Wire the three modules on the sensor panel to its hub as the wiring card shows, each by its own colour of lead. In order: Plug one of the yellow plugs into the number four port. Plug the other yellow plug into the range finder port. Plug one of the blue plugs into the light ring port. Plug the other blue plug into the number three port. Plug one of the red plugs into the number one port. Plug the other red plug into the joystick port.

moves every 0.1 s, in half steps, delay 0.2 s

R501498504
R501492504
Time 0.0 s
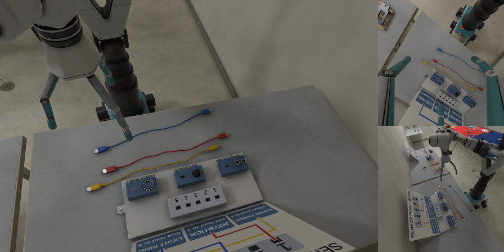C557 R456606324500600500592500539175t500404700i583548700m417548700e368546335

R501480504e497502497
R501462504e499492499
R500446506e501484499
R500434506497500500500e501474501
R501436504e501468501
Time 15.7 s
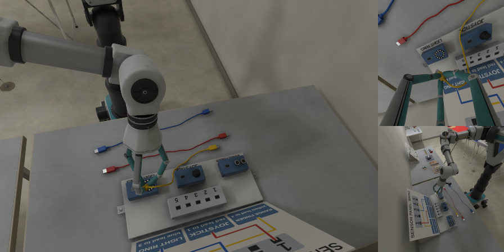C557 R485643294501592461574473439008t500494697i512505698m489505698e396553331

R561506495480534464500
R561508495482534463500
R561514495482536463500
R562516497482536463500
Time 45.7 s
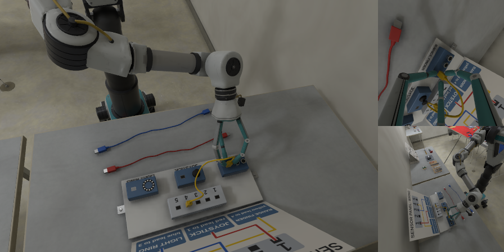C557 R544658321517579441522439424025t500481699i516509700m484509699e442581354

Ri496497500m504498500
Rt500504500i496497500m504498500
R500496500499500499500t500499500i497498500m504497500
Rt500504499i494497498m505497498
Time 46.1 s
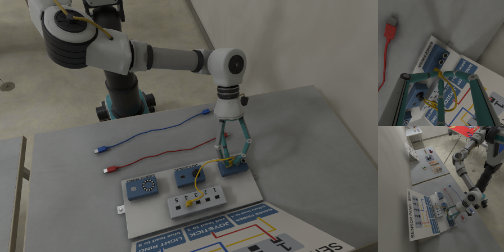C557 R544654319517579441522439424015t500485699i511506700m488507699e442579354

Rt500506498i492496497m507496497
R500506503t500509498i490495496m508496497
R500514503t500509497i491494496m507496497
R500520503t500510497i489493495m507495497e505506506
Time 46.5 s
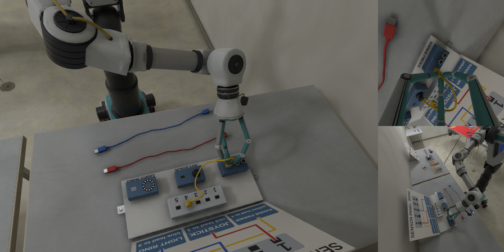C557 R544654319517579441521438424008t500487699i508505699m494504698e442579354

R498524504t500510497i487491495m509494496
R498524507t500510497i486490494m511493496
R497526511t500509497i485488493m512491495
R497526514t500509497i483486492m514490494
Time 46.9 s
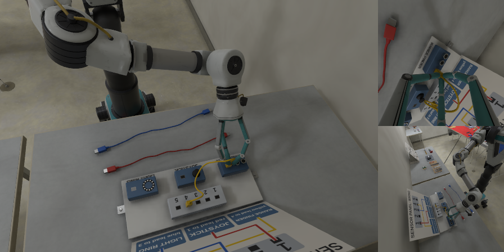C557 R544655320518578440521438425006t500492697i508508699m494506698e442580354

R497528517t500509497i482485491m515488493
R497524514t500510497i480484490m517487492
R497520514t500506498i485486493m513489494
Rt500499500i492489496m507492497
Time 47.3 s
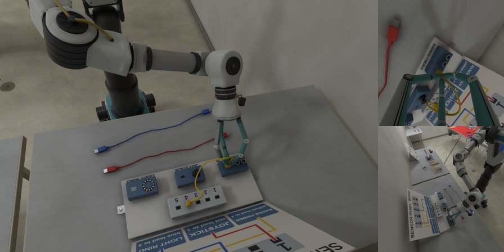C557 R544657321518578440521437425006t500496696i508511699m493508698e442581354

Rt500498501i492489497m506492498
Rt500499501i491488496m507491497
Rt500499501i491489497m506491498
R500516508i491489496
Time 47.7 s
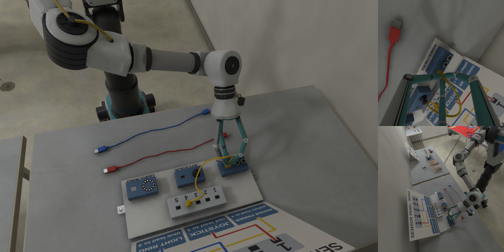C557 R544657322518578439521437425009t500494697i509511700m492510699e442581354

hold
R500514506m507491497
R501506501
R502496496
R502490493
R502486493
R502488496t500498500i495495497m503496498
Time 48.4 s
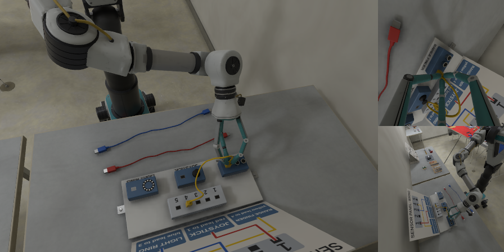C557 R544657321517578440521438425007t500493697i509508699m492506699e442581354

Rt500494501i502500499m497502500
Rt500491501i507504500m493505501
Rt500492501i508505501m492506502
Rt500496501i505504501m495503501
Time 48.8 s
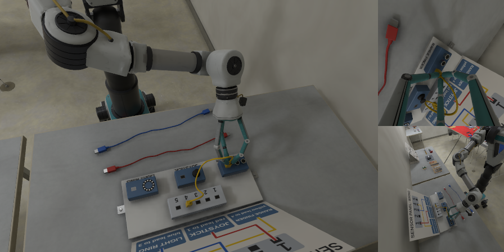C557 R544656320517579441521438424014t500486699i511506698m489506698e442580354

hold
R500488508
R498476513
R495462521503502500500e496478490
R490452528506504497500t500497500i503501500m498502500
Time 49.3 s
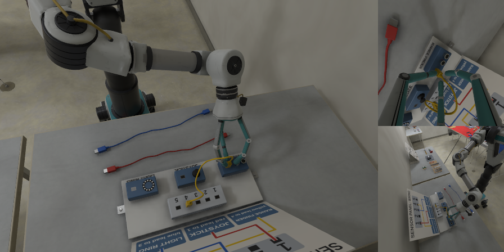C557 R544655320517579441521438424024t500481700i516510699m484509699e442580354

R486448535516512494500m497502500
R483448538525522488500m498501500
R479454539535528484500
R477460543537530482500
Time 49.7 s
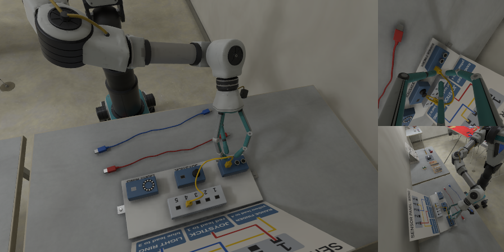C557 R542648325517581444517441421030t500479700i518510699m482511699e440576351

R474468546539532483500
R471472548539532483500e464512482
R470478550539532483500e462516483
R468484551539532483500e457522483
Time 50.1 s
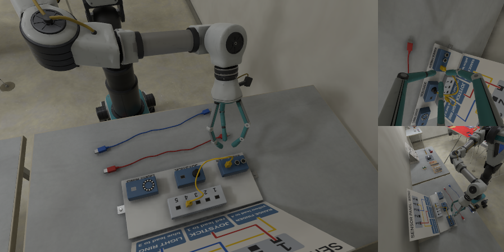C557 R539643332517589458499458409030t500479700i519511699m482511699e435578348

R467490550539532483500e454530486
R468494551539532483500
R467498550537532482500
R468502551539532480500
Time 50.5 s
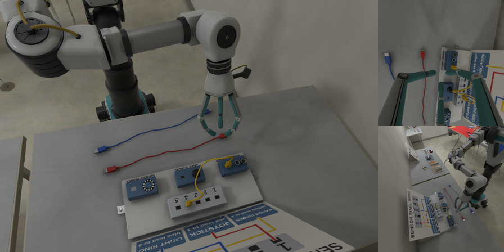C557 R534641340520594474479478405030t500479700i519511699m482511699e428582345

R467506550539532480500
R467510550540530482500
R467514550539530483500
R468518551539530483500
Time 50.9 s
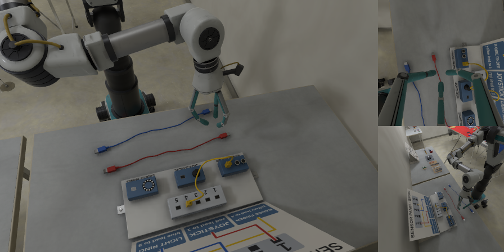C557 R529642349528596490462501408030t500478700i519511699m482511699e418590345

R470520550539532483500e433560510
R470524550539532483500
R471528548537532482500
R474532549539532480500
